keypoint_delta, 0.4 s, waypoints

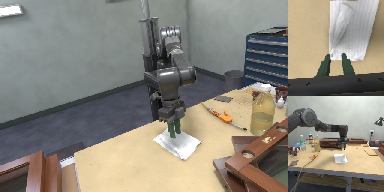R 53 469 619, 3 99 -10, 68 5 73, 26. Camera 1356, -7 42 90, 99 15 0

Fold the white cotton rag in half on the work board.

R484427538541501504504496526
